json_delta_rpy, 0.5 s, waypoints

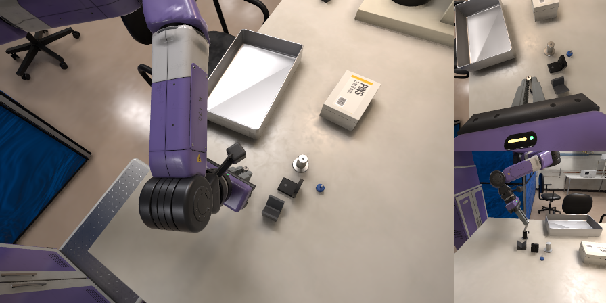R 407 -511 119, 53 0 -85, -1 -100 0, 12. Camera 260 -643 663, 29 32 -90, 54 -83 -12

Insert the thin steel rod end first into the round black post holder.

{"arm": {"position": {"x": 0.0, "y": -0.3, "z": -7.2}, "rotation": {"roll": -0.1, "pitch": -2.2, "yaw": 0.2}, "grip": 0.00}}
